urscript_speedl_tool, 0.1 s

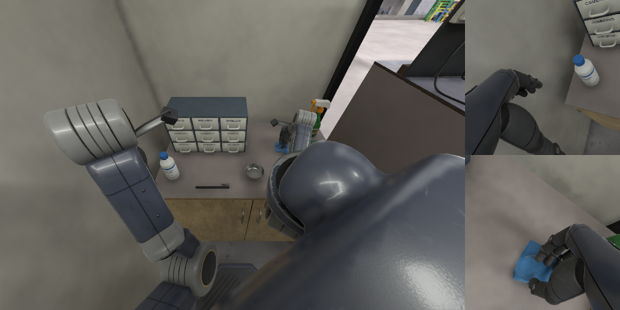R 259 564 580, -4 99 -10, 11 10 99, 26, tips 15 26 124, 21 66 125, 4 69 125, -12 65 122, -27 68 109. L -235 330 239, 0 100 0, 71 0 -71, 96, tips 15 12 123, 21 -106 124, 4 -106 125, -13 -107 122, -28 -104 102. Head -45 48. Camera 612, 0 75 67, 100 0 0

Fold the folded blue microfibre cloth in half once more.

speedl(in_tool([-0.012, -0.038, 0.037, -0.41, -0.06, 0.29]), a=5) # right
rq_move(210) # right
set_thumb([0.012, 0.094, -0.023]) # right
set_index([0.000, -0.054, -0.012]) # right
set_middle([0.000, -0.036, -0.012]) # right
set_ring([0.000, -0.046, 0.000]) # right
set_little([0.000, -0.037, -0.001]) # right
speedl(in_tool([0.000, 0.000, 0.000, 0.00, 0.00, 0.00]), a=5) # left
rq_move(0) # left
set_thumb([0.000, 0.000, 0.000]) # left
set_index([0.000, 0.000, 0.000]) # left
set_middle([0.000, 0.000, 0.000]) # left
set_ring([0.000, 0.000, 0.000]) # left
set_little([0.000, 0.000, 0.000]) # left
set_head([0.00, 0.00])
